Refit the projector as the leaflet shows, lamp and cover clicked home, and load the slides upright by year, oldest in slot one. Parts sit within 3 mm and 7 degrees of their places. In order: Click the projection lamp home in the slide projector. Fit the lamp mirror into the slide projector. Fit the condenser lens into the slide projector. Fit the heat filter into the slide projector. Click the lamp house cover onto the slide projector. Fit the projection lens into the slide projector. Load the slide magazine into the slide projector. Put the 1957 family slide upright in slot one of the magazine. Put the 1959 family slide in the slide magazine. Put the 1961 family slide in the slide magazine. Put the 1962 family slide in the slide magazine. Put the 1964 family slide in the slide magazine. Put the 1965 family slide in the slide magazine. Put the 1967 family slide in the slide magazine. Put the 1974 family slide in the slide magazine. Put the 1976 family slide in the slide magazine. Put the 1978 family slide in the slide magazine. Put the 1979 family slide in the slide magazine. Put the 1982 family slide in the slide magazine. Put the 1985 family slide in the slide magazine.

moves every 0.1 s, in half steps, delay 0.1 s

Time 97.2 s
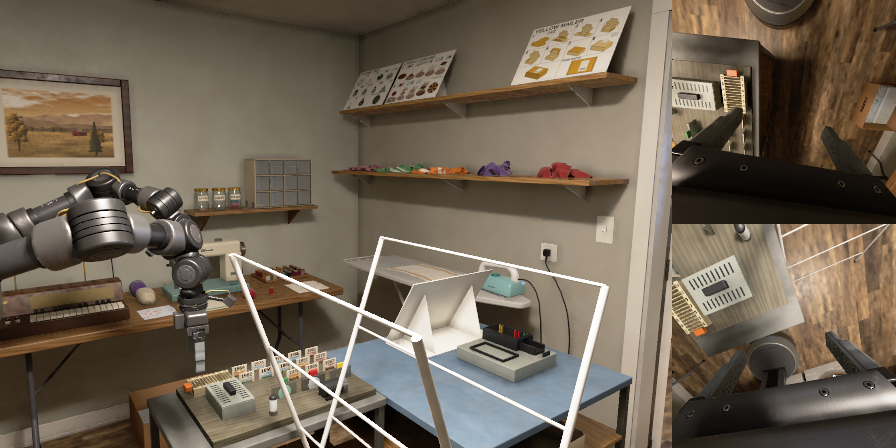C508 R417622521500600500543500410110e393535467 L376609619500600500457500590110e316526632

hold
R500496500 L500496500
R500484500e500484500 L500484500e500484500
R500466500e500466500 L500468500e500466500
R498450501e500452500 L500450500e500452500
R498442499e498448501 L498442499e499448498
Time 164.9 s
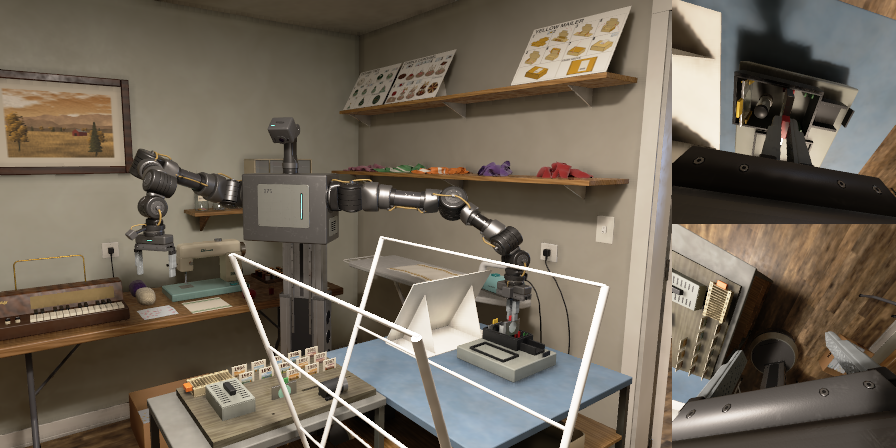C508 R355596624500600500404500527110e331509678 L655645659499600499557500418009e606544689

hold
hold
hold
hold
hold
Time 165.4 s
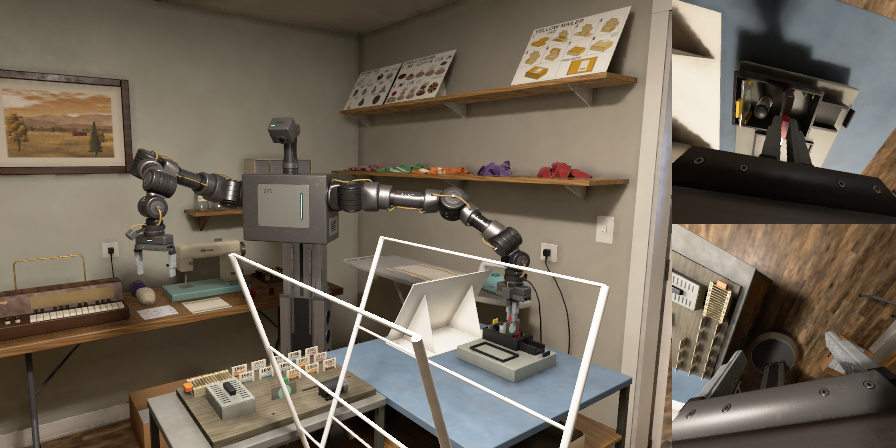C508 R355596624500600500404500527110e331509678 L655645659499600499556500417009e606544688

L498498499
hold
hold
L500510500
L498520501
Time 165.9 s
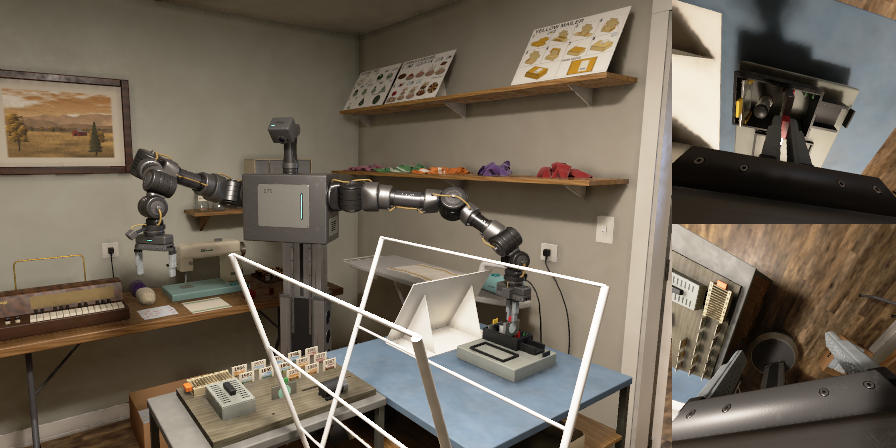C508 R355596624500600500404500527110e331509678 L655645659500600500556500417009e606544688

L498526501
L498526499
L499524498
L498520501
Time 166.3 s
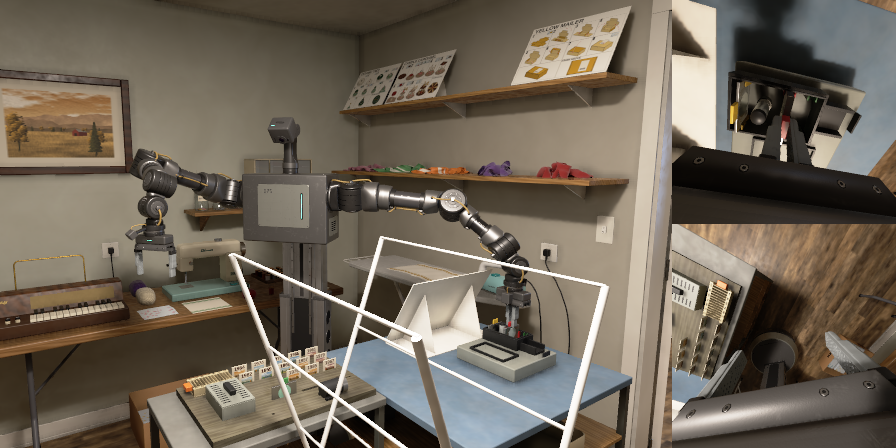C508 R355596624500600500404500527110e331509678 L655650659499600500557500418009e605545686

L498512501
hold
L498502501500500500500
hold
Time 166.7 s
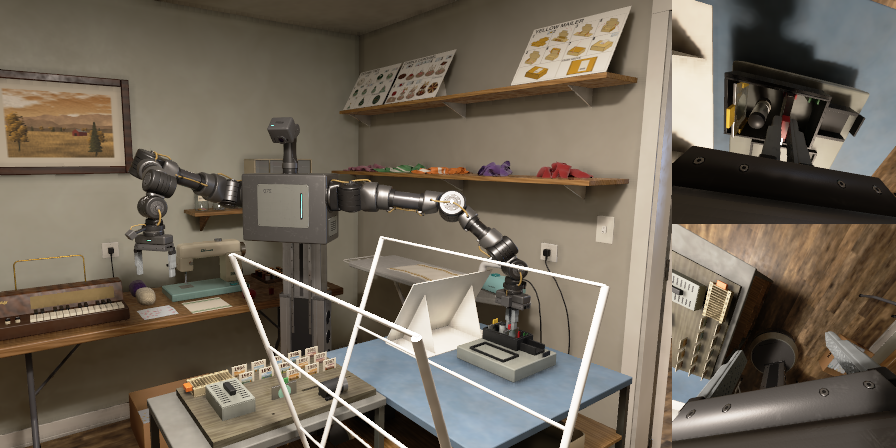C508 R355596624500600500404500527110e331509678 L655652659500600500557500418009e605546685

hold
hold
L500500500
hold
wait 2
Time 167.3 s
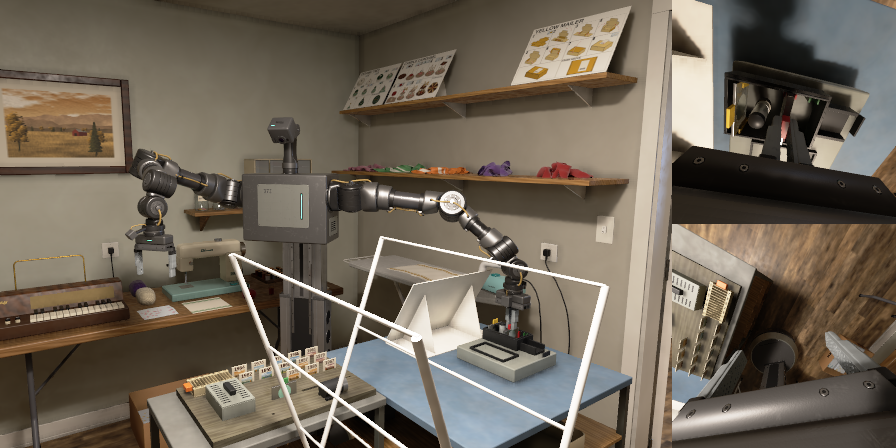C508 R355596624500600500404500527110e331509678 L655652659500600500556500417009e605546685

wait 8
L500500500500500500512
hold
hold
hold
hold
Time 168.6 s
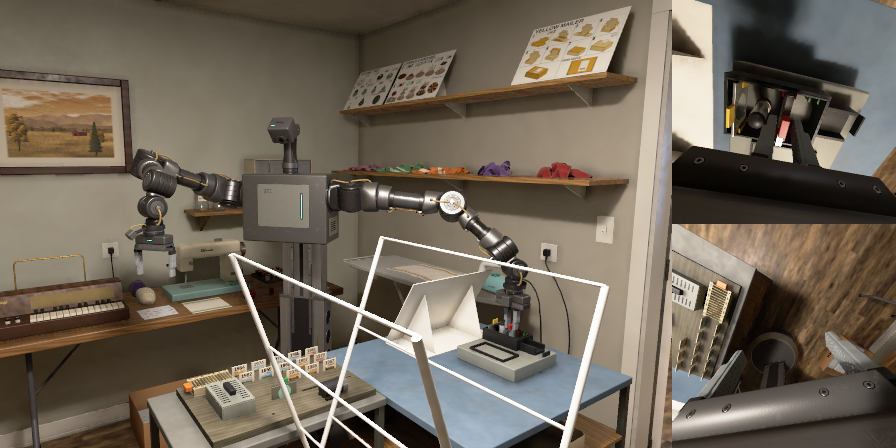C508 R355596624500600500404500527110e331509678 L655653659500600500556500417021e605546685

hold
L500476500
L493454496
L464454475
L432470453
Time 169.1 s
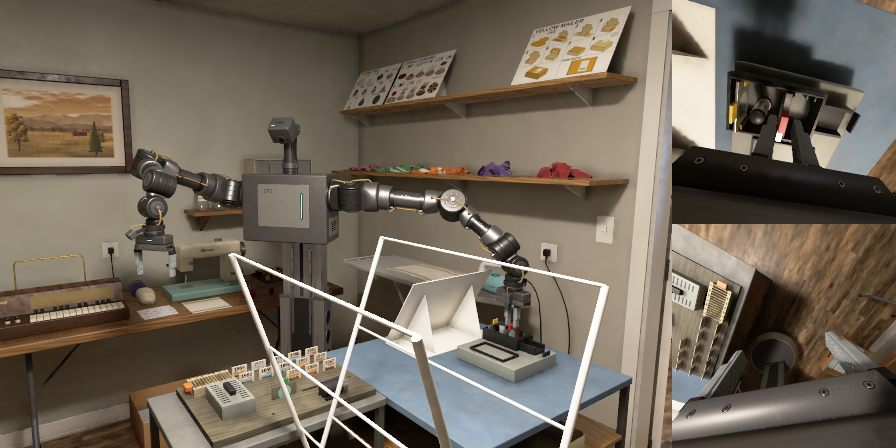C508 R355596624500600500404500527110e331509678 L654648659500600500557500418021e606545687

L412484434
L403492426
L402498427
L398500430
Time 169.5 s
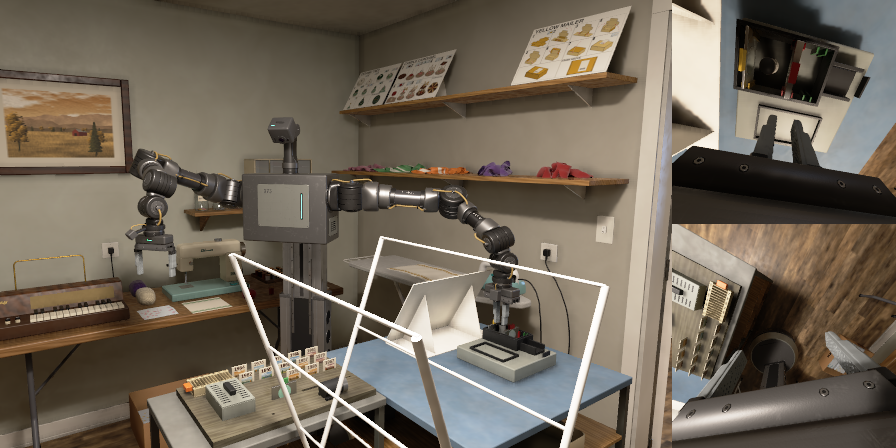C508 R355596624500600500404500527110e331509678 L639644648500600500557500418021e607543691

L398500436
L395500441
L391500442
L391500446
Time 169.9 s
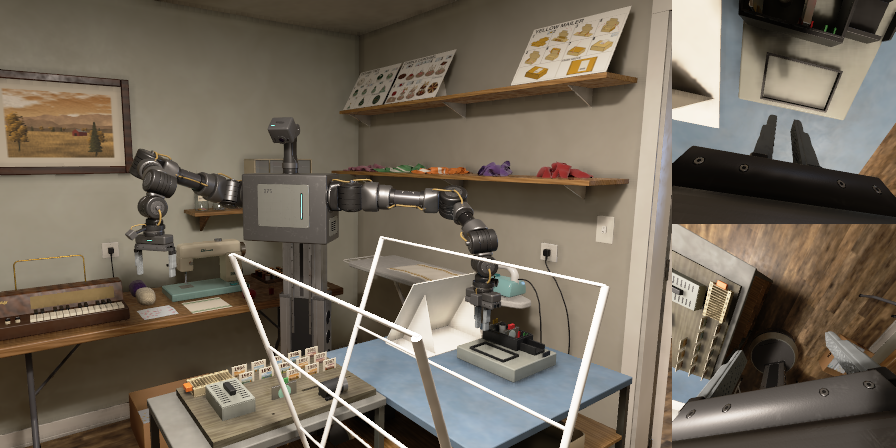C508 R355596624500600500404500527110e331509678 L618644635500600500557500418021e605543686

L388500451
L385500456
L386500460
L385498456
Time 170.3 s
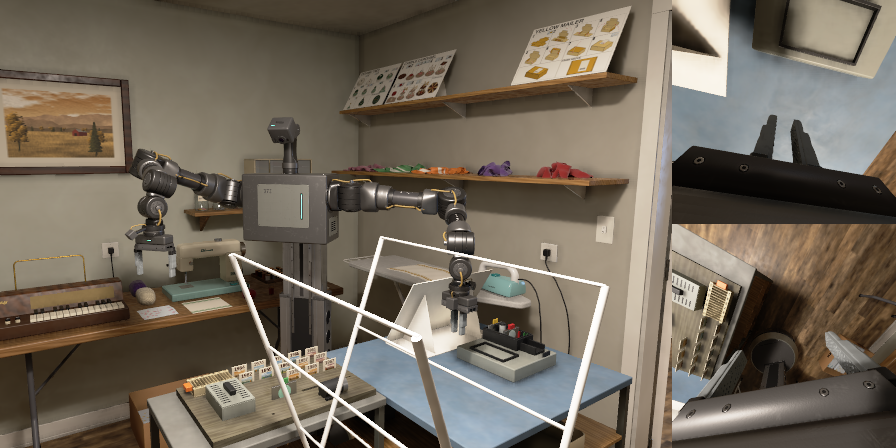C508 R355596624500600500404500527110e331509678 L593644624500600500557500418021e601544674

L388500458500502500500
L385500456e462504426
L383500457e457500425
L383498457e450498423
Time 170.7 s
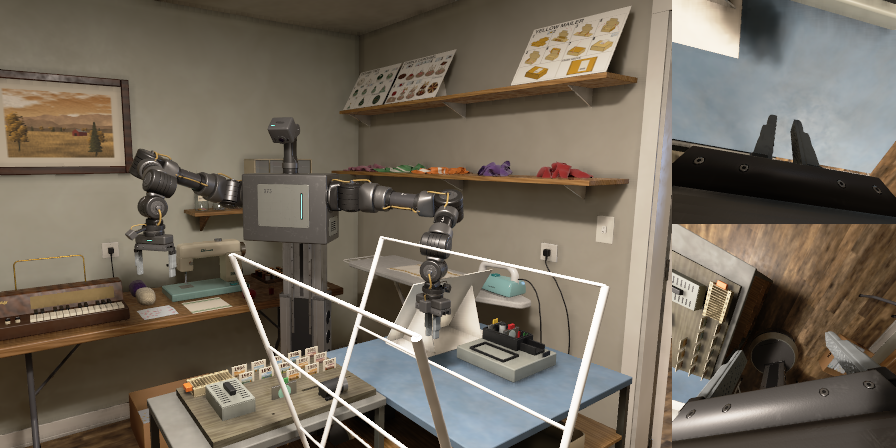C508 R355596624500600500404500527110e331509678 L570644616500600500556500417021e594544660

L386498458
L386498458
L386502458
L388500458
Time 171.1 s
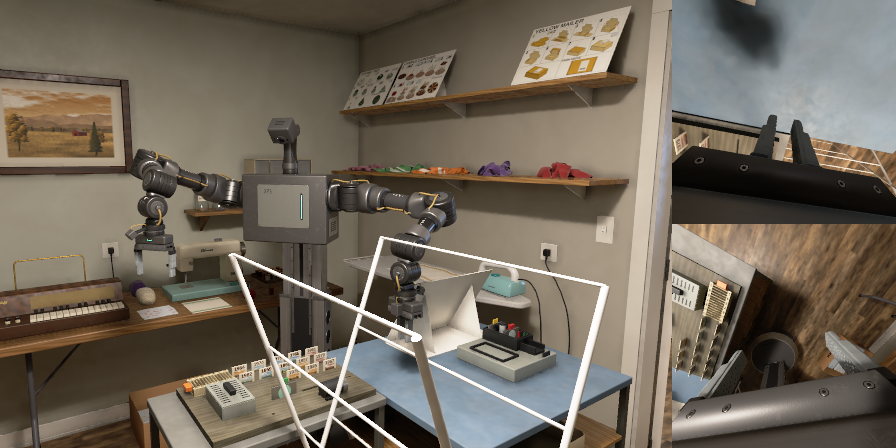C508 R355596624500600500404500527110e331510678 L550644608500600499556499417021e585545649

L388500458
L383498457
L384500459
L386500458e404506441
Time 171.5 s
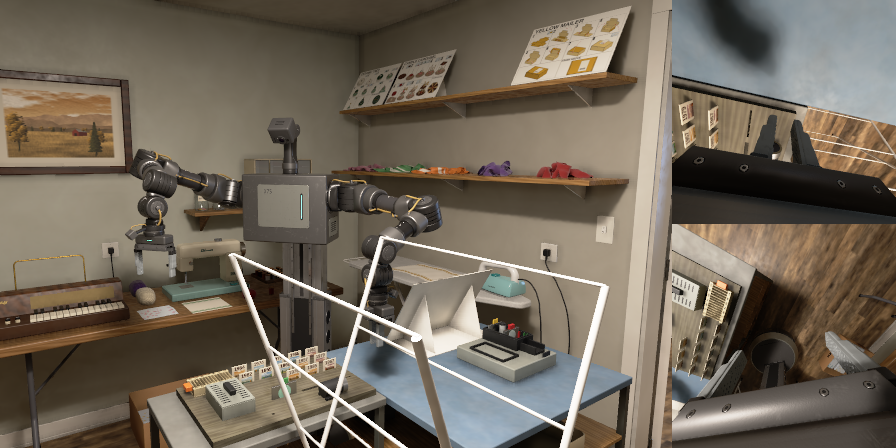C508 R355596624500600500404500527110e331510678 L528644600500600500556500417021e569547635

L386500458e401502447
L386498458e394502450
L386500458
L388498458
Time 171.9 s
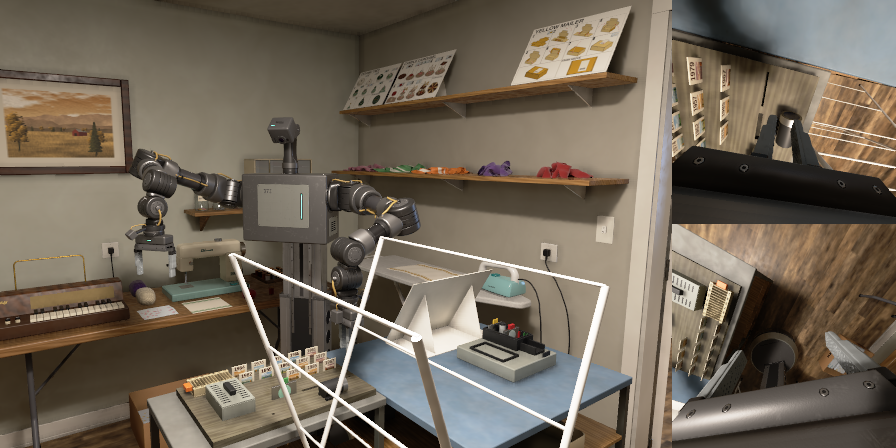C508 R355596624500600500404500527110e331510678 L505644592500600500556500417021e549548624

L388500458
L386500458
L386500460
L395502462
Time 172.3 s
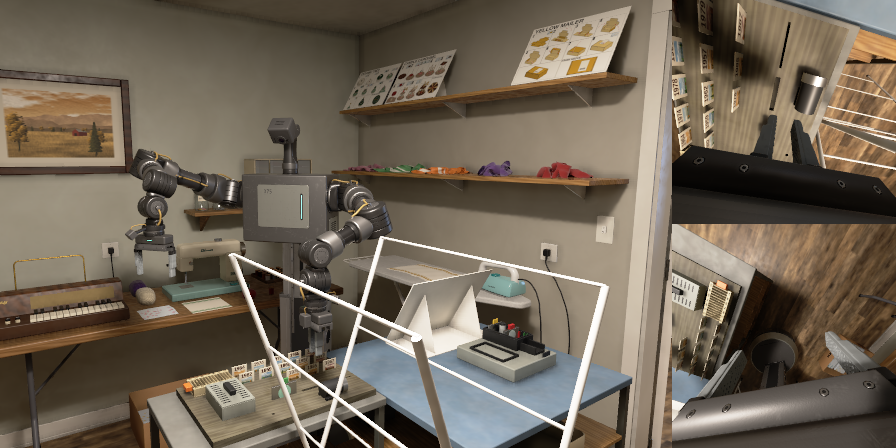C508 R355596624500600500404500527110e331510678 L482644584500600500556500417021e525550618

L413516467
L437532477
L465540487
L486538494
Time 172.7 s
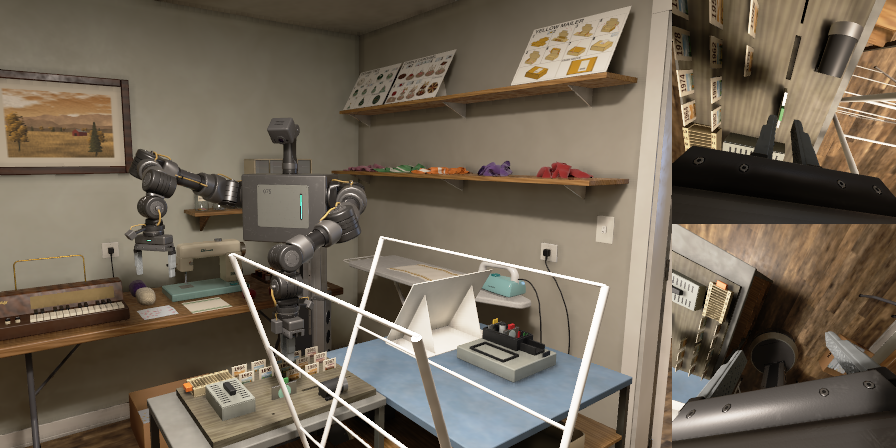C508 R355596624500600500404500527110e331510678 L463648577500600500556500417021e499556619

L499522496
hold
L502500499
hold
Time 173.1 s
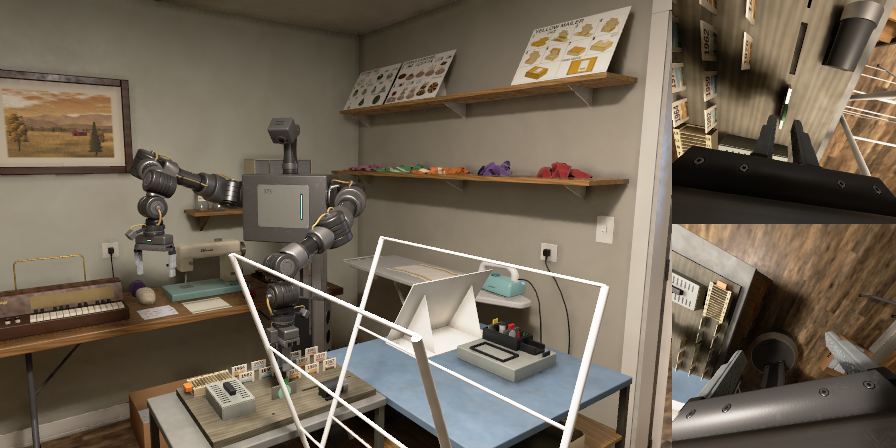C508 R355596624500600500404500527110e331510678 L462652577500600500556500417021e498558620

L500500500
hold
hold
hold
L500516500
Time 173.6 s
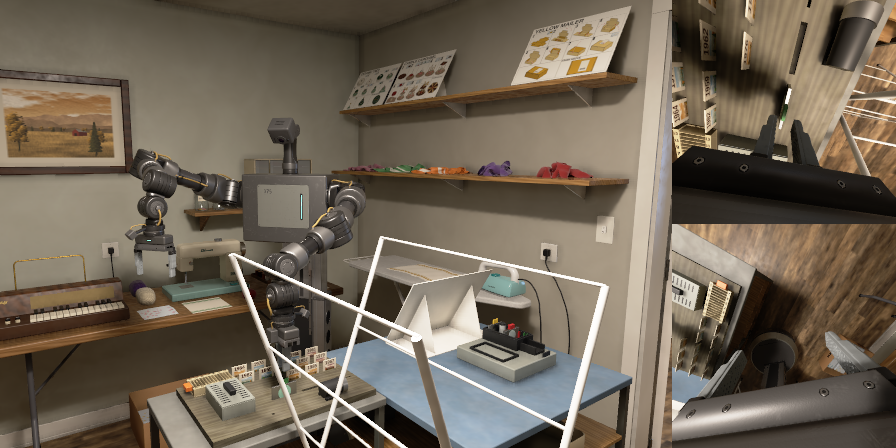C508 R355596624500600500404500527110e331510678 L462652577500600500556500417021e498558620

L502532499500502500500
L502546499
L500544500
L500538500
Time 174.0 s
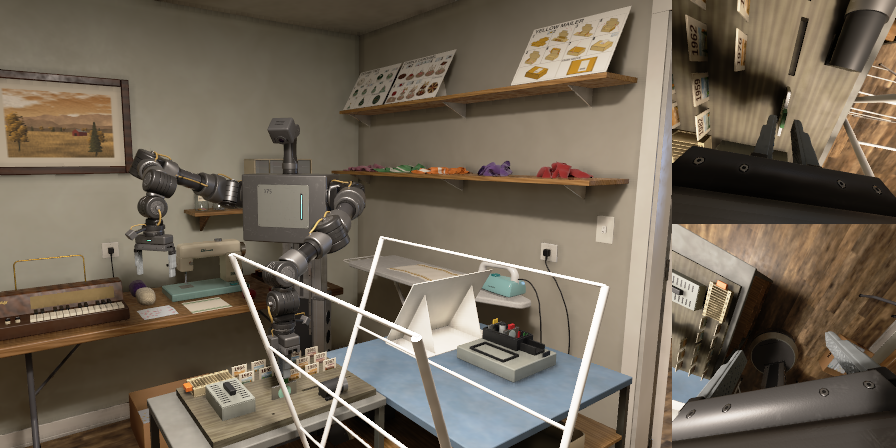C508 R355596624500600500404500527110e331510678 L462660577500600500555500417021e494563622

L500530500500500500500
L500516500
hold
hold
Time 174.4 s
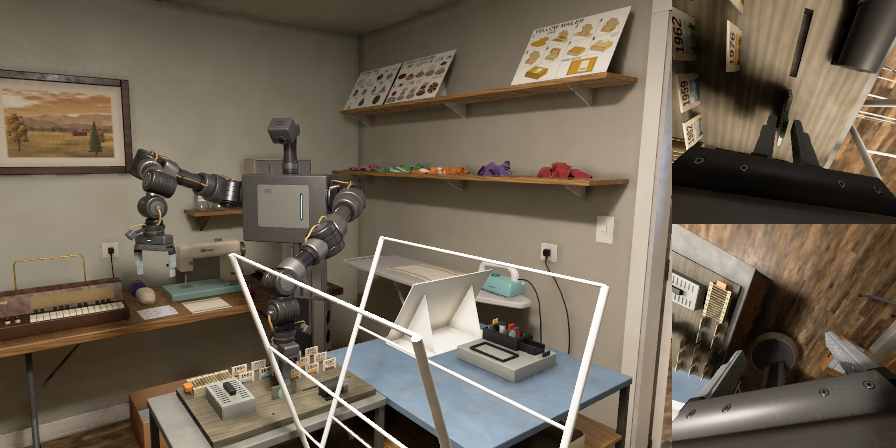C508 R355596624500600500404500527110e331510678 L462664577500600500555500417021e491566623

hold
hold
L500500500500500500479
hold
hold
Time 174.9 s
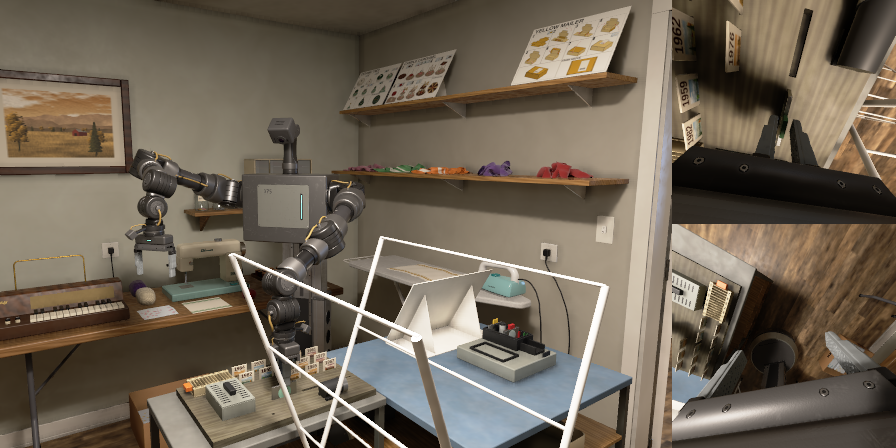C508 R355596624500600500404500527110e331510678 L462664577500600500555500417006e491567623

hold
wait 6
L500478500
L500450500
L502414499e542432473
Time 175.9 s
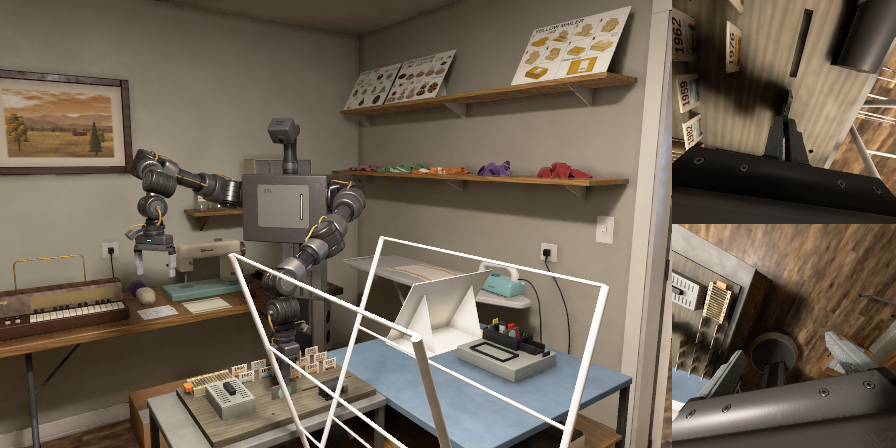C508 R355596624500600500404500527110e331510678 L462663577500600500555500417005e492566623

L504396501
L515388508
L530396518e572422481
L562428534e600434487
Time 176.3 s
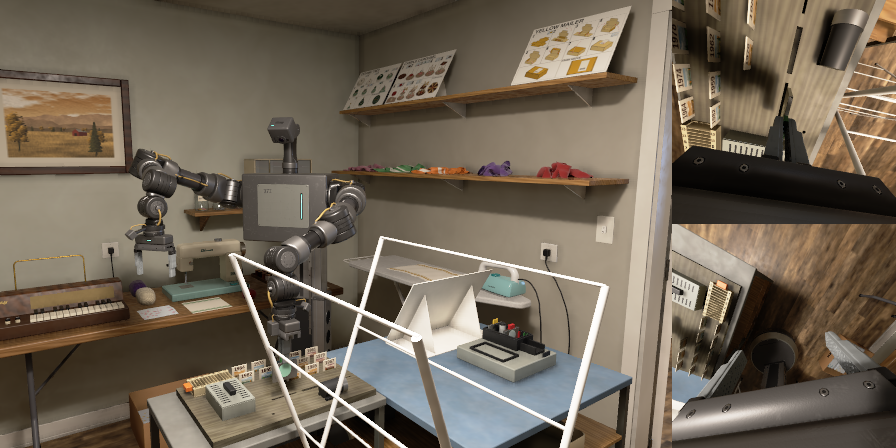C508 R355596624500600500404500527110e331509678 L463644577500600499555500417005e502552618

L589462549e625458499
L604490557e636484508
Re501500502 L609496558501500502500e630492518
L609500558e624494526
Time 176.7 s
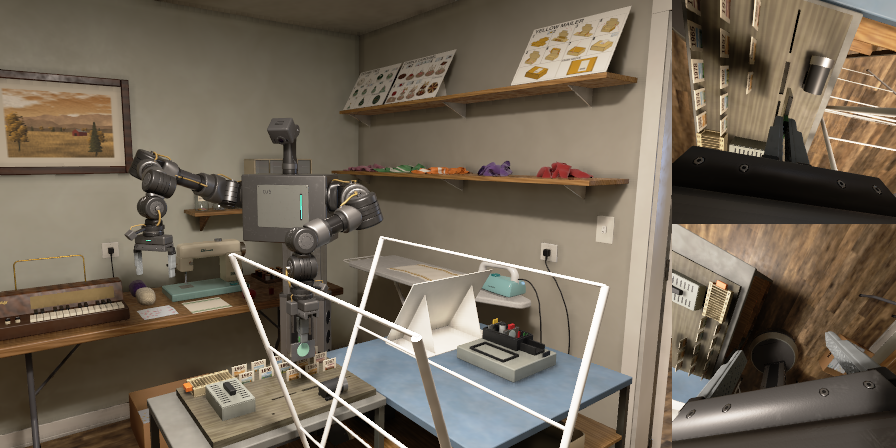C508 R355596624500600500404500527110e331511679 L481635586500600499555499416005e531543618

L607498554501498502500
L609504554
L608502550
L609500545
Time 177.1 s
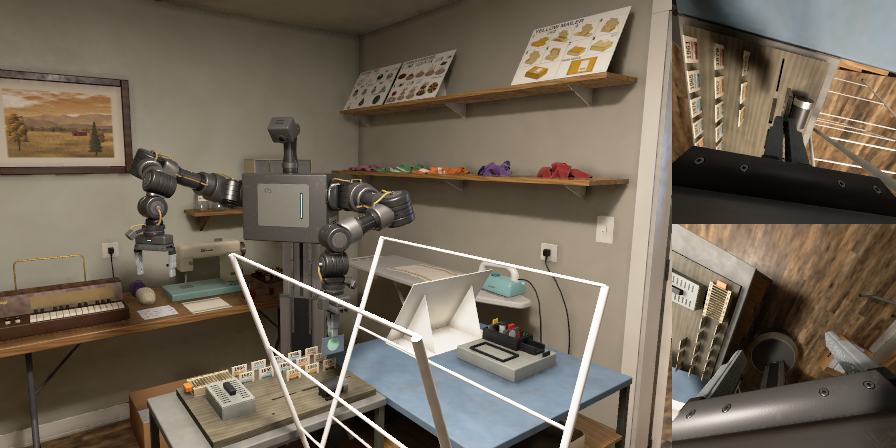C508 R355596624500600500404500527110e331509678 L500635595499600499556500417005e549542623

L611500545500500500500
L613498544501500502500
Re500502500 L610498543e593492571
L610500541e583494572
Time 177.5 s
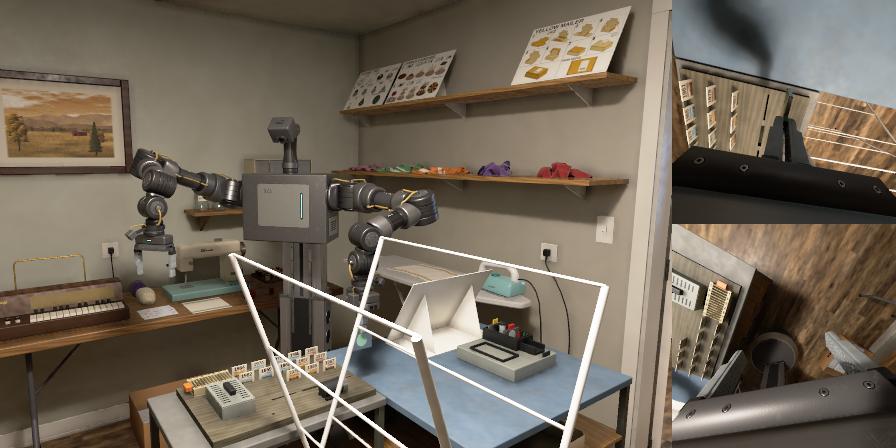C508 R355596624500600500404500527110e331509678 L525635605498600499556500417005e575541638

L610500541500500500500e579496577
L612500540498500501500e578498588
L612500542
L615500544
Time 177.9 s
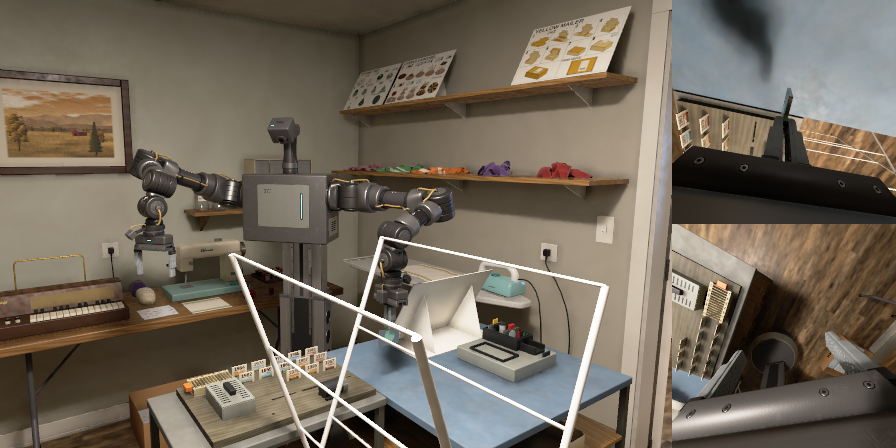C508 R355596624500600500404500527110e331509678 L544635612497600498556500417005e587541650

L612500540
L612498540500498500500
L610498541
L610498541
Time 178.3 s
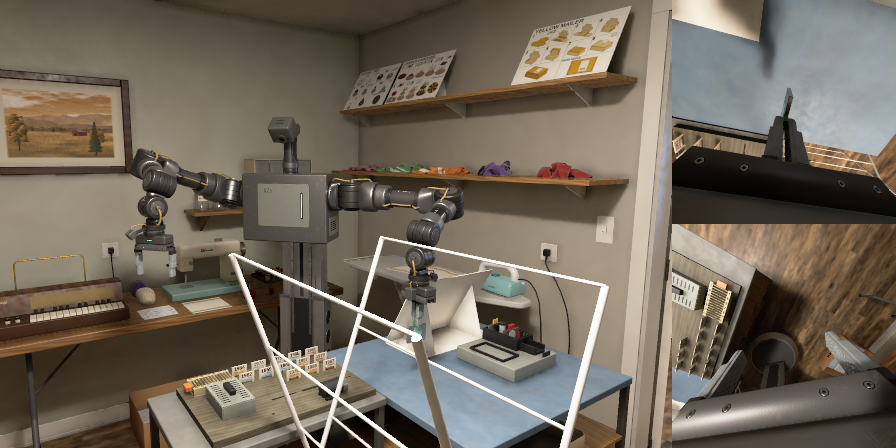C508 R355596624500600500404500527110e331509678 L570635621497600498556500417005e600541672

L610500541498500501500
L612500540
L612500542
L612498540500500500500e512506555
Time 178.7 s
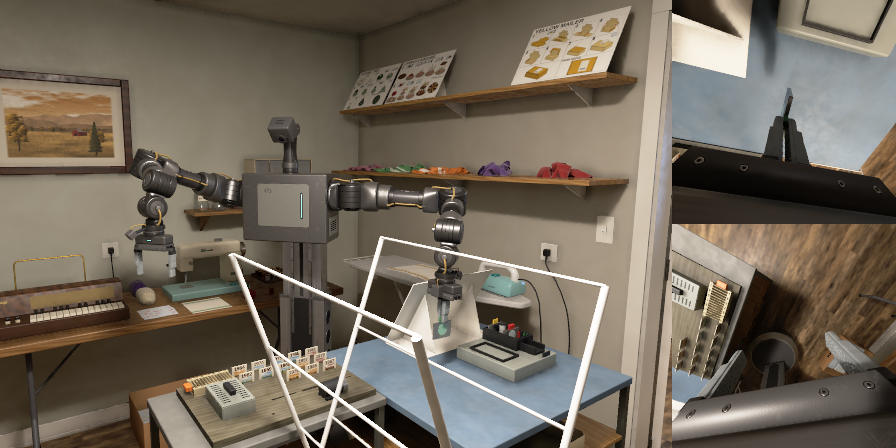C508 R355596624500600500404500527110e331509678 L589635628496600497556500417005e605542684

L610500541
L609500539
L610500541500500500500
L612498540498498501500
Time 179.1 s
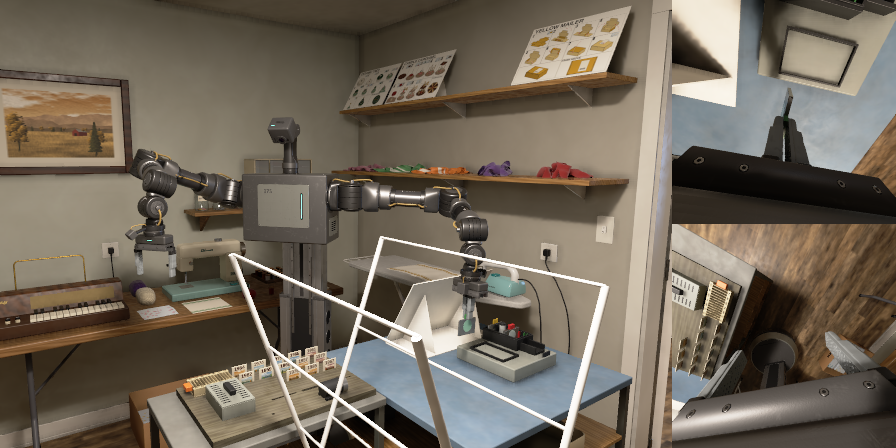C508 R355596624500600500404500527110e331510678 L611635635495600497556501417005e607542693

L612498540
L612498540
L610500541500500500500
L605502538
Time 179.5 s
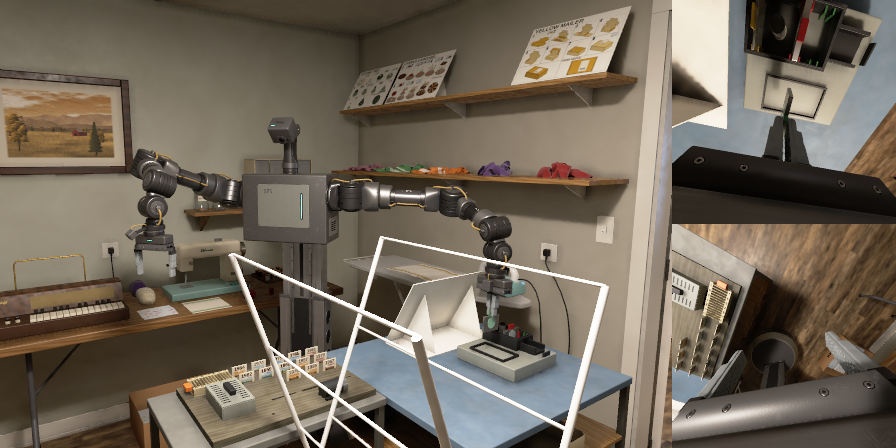C508 R355596624500600500404500527110e331509678 L634635643494600497557500418005e607541693

L602502537
L590504530499500498500
L573510522
L546520516
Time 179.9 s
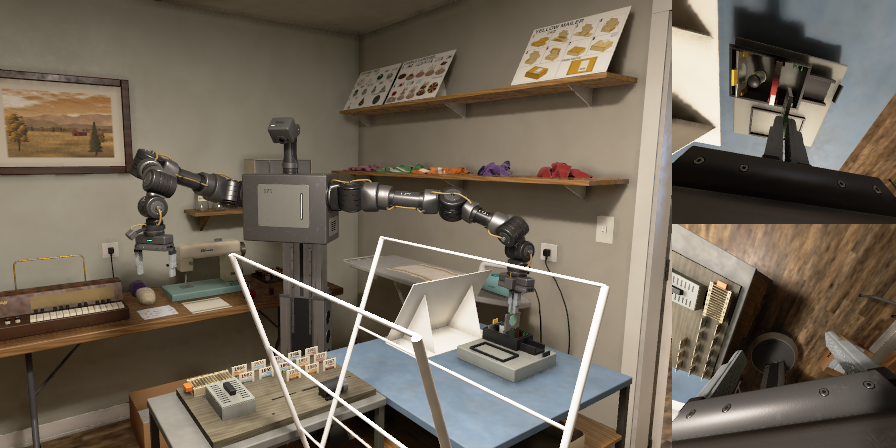C508 R355596624500600500404500527110e331509678 L654635650494600496557500418005e604545681

L522528510
L506522505
hold
hold
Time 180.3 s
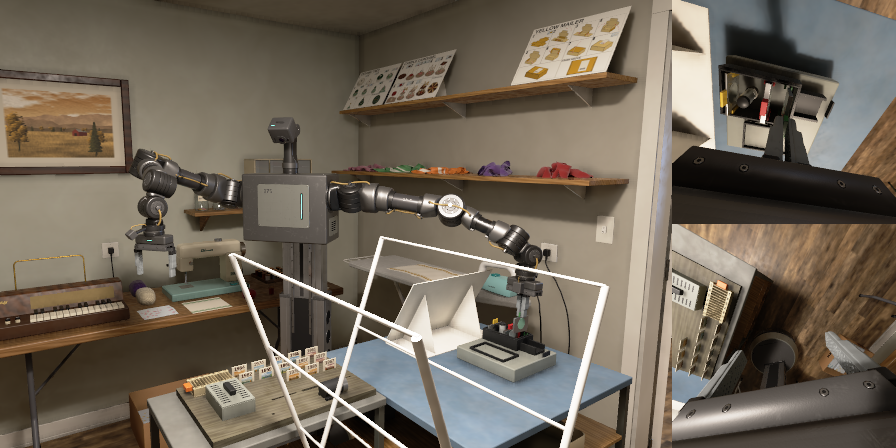C508 R355596624500600500404500527110e331509678 L660639653494600496556500417005e602549678

hold
hold
hold
hold
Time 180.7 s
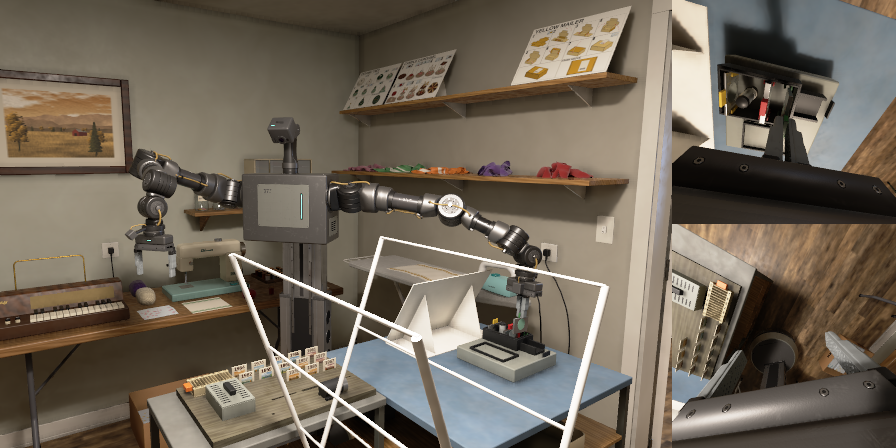C508 R355596624500600500404500527110e331509678 L660640652494600496557500418005e603549678

L498502501
L498506501
L498508501
L498510501
L498510501
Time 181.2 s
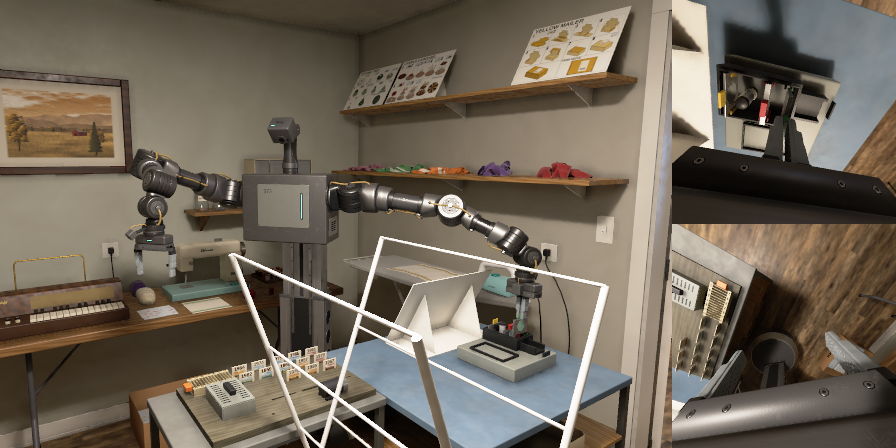C508 R355596624500600500404500527110e331509678 L660641652494600496557500418005e603549678

L501506504
L503504503
L502506501501500498500
L500508500
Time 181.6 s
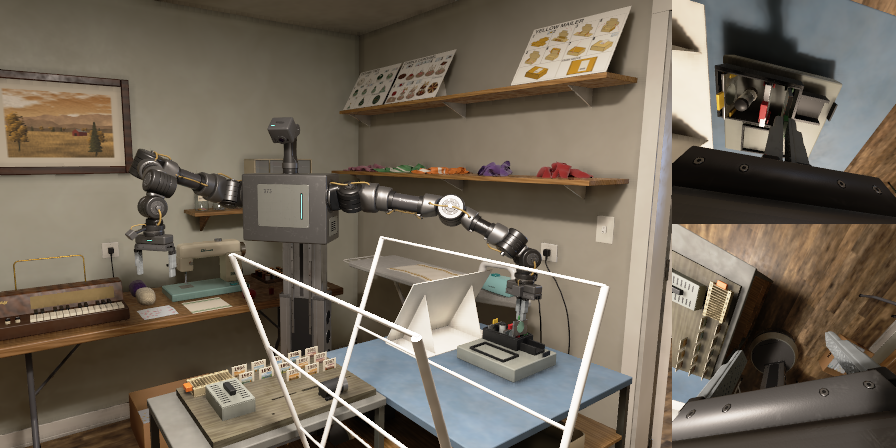C508 R355596624500600500404500527110e331509678 L660642653494600496557500418005e603549679

L500510500503500495500
L499514498505500494500
L499516498
L504502499501500502500
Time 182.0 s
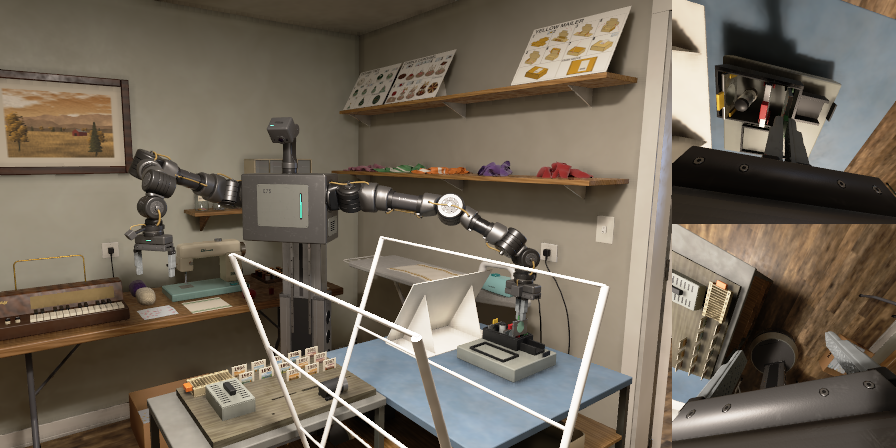C508 R355596625500600500404500527110e331509678 L660642653496600496557499418005e603549679

L504502499499500502500
hold
hold
L498496501
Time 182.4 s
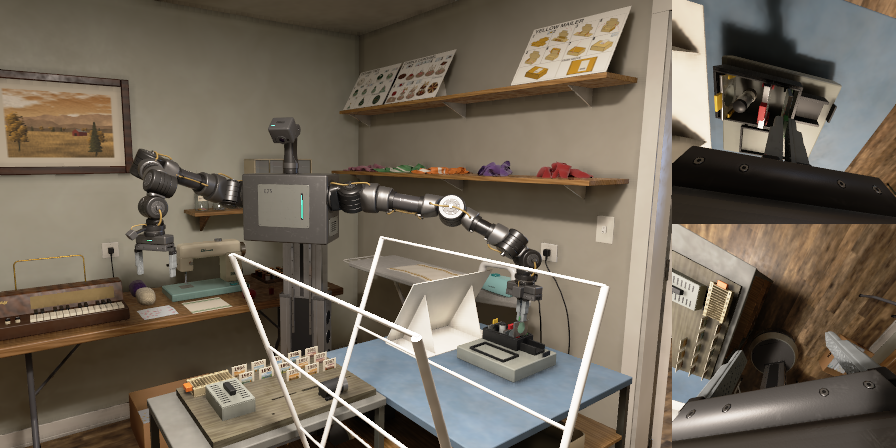C508 R356596624500600500404500527110e331510678 L660643653495600496557500418005e603549679

hold
L500496500
L500490500
L499484498
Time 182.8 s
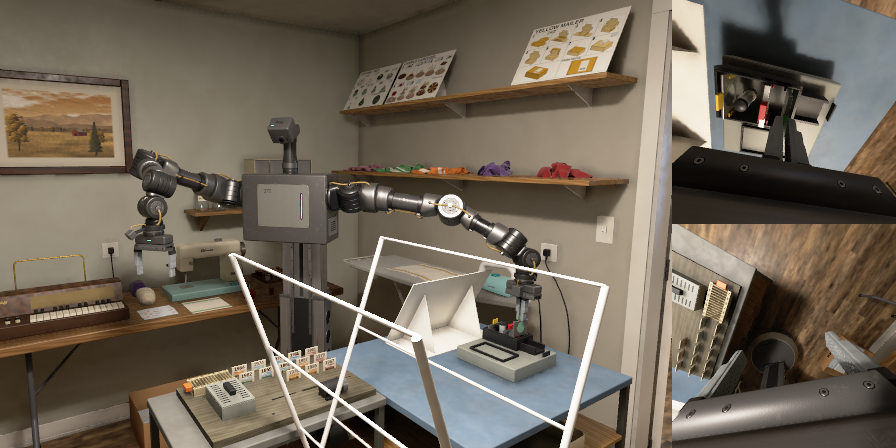C508 R355596624500600500404500527110e331509678 L660642653495600496557499418005e603549679

L496482499
L493486498
hold
hold
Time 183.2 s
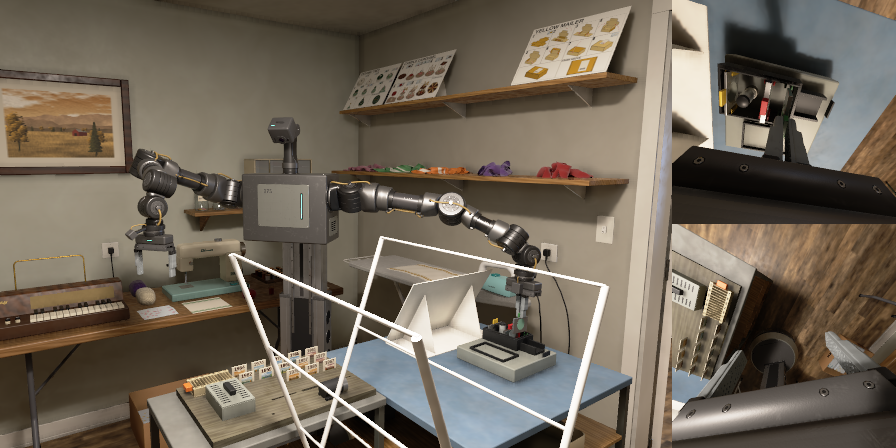C508 R355596624500600500404500527110e331509678 L660639652495600496557499418005e603548679

hold
hold
hold
L498498501
hold
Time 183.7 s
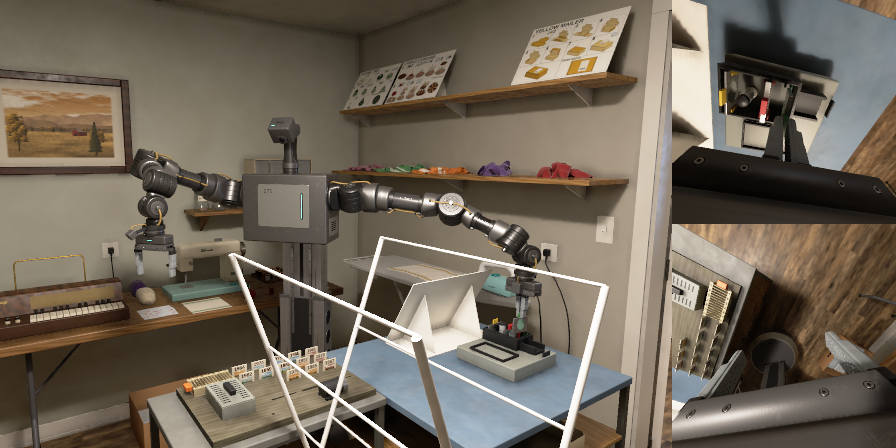C508 R355596624500600500404500527110e331509678 L660639652495600496557499418005e603548679

hold
hold
L501502502
L501506502
L499508502
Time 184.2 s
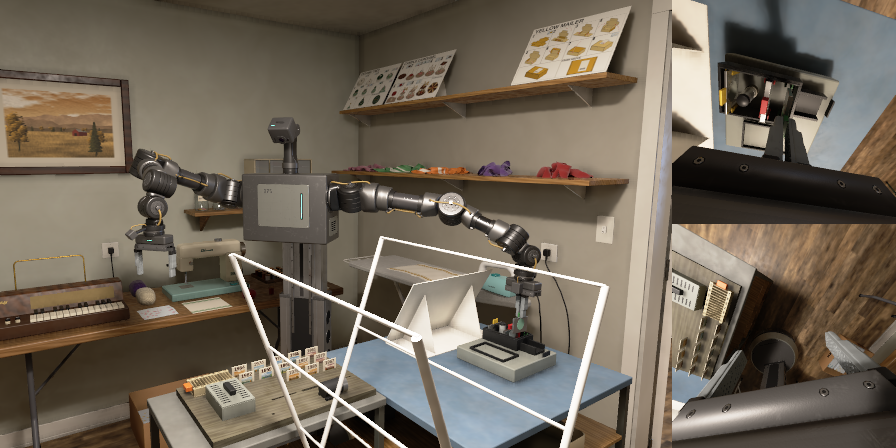C508 R355596624500600500404500527110e331509678 L660640652495600496557499418005e603548679

L498510501
L501510502501500502500
L503508503
L505506503500500500500
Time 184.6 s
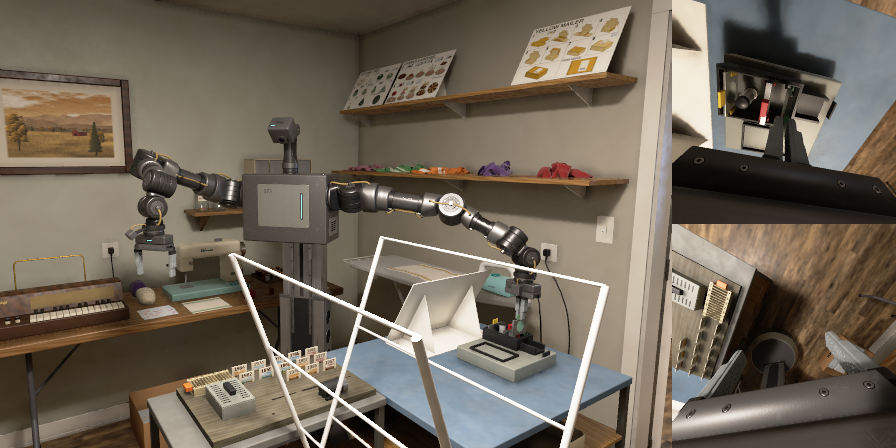C508 R355596624500600500404500527110e331509678 L659641653495600496557500418005e603548679

L504506501499500498500
L501506502501500496500
L500508500
L499510498505500494500
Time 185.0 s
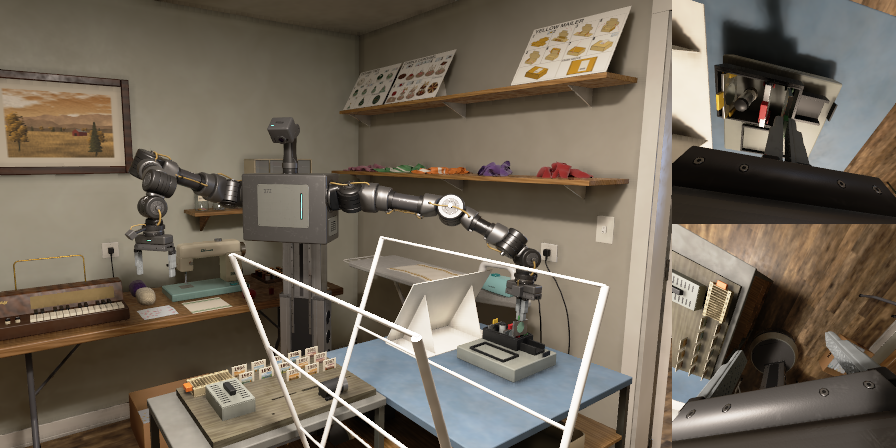C508 R355596624500600500404500527110e331509678 L660642653496600496557499418005e603548680

L499514498
L504502499500500500500
hold
hold
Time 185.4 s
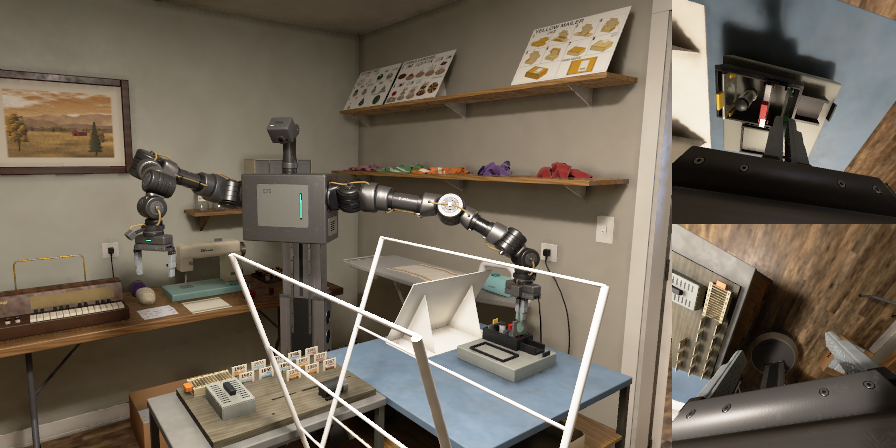C508 R355596624500600500404500527110e331510678 L660642653496600496557499418005e603548680

hold
L498498501
hold
L500498500
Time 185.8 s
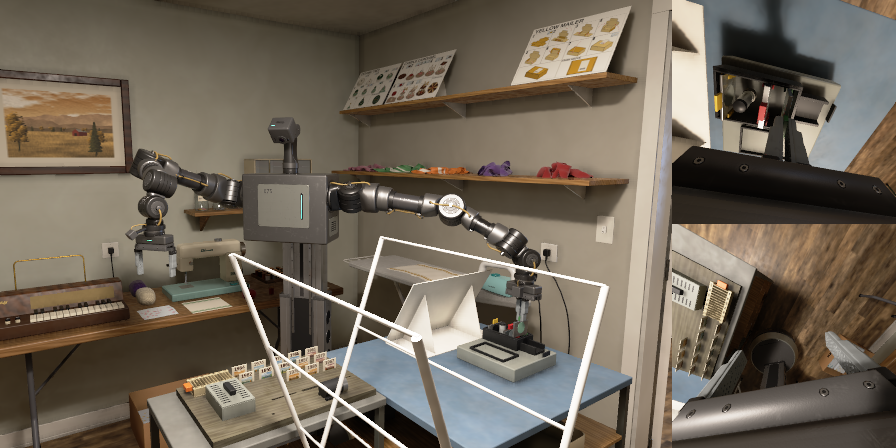C508 R355596624500600500404500527110e331509678 L660643653496600496557499418005e603549680

L500492500
L500486500501500502500
L498482499
L493484498499500502500
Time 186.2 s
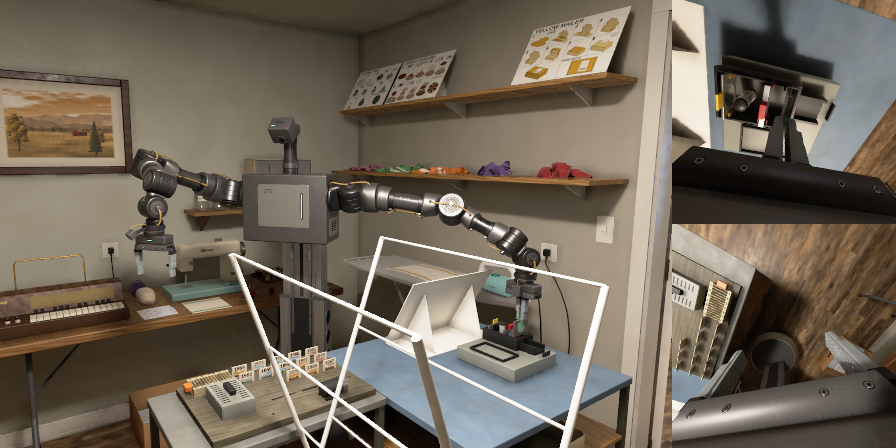C508 R355596624500600500404500527110e331509678 L660641653496600496557499418005e603548679

L493488498
hold
hold
hold
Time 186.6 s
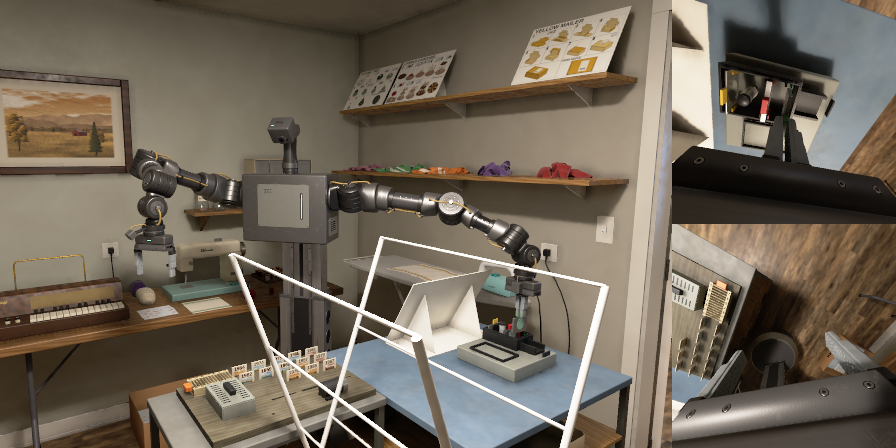C508 R355596624500600500404500527110e331509678 L659639652495600495557499418005e603547679

hold
hold
hold
hold
hold
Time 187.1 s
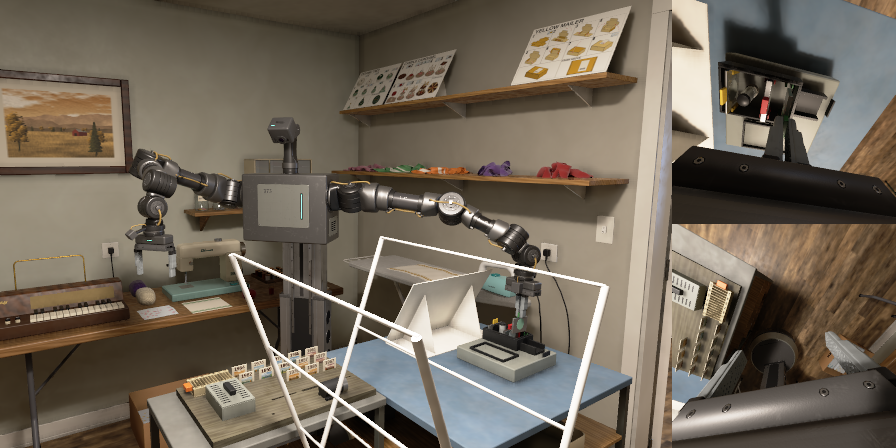C508 R355596624500600500404500527110e331509678 L659639652495600495557499418005e603548679

L501504502
L501508502502500499500
L501510502
L502510499
L503508503
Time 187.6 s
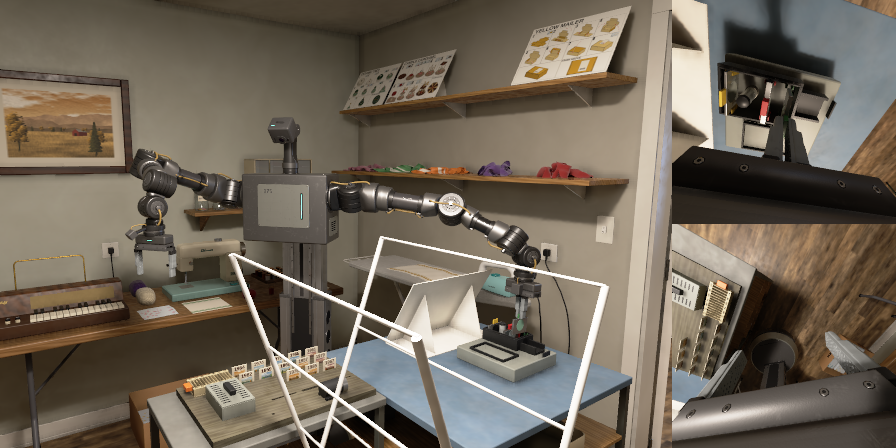C508 R355596624500600500404500527110e331509678 L659641652495600496557500418005e603548679

L506506505
L503506503501500498500
L501508502
L499506498503500497500
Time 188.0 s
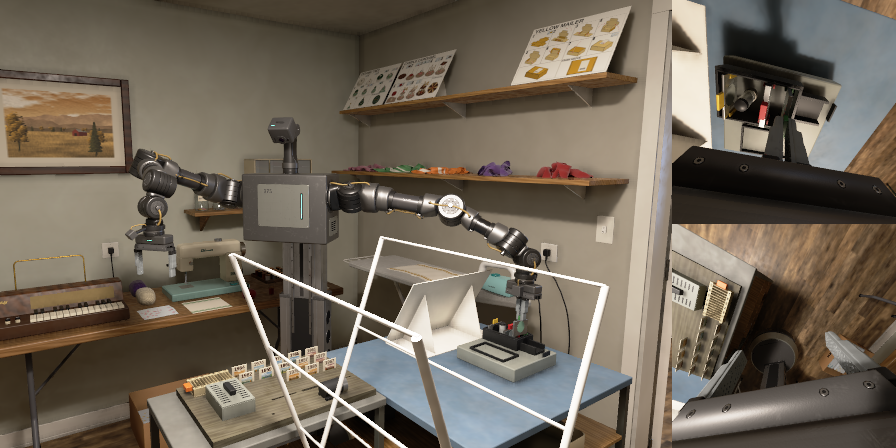C508 R355596624500600500404500527110e331509678 L660643653496600497557500418005e603549679

L498506501503500497500
L498506499503500497500
L498504499501500498500
L498504499503500497500
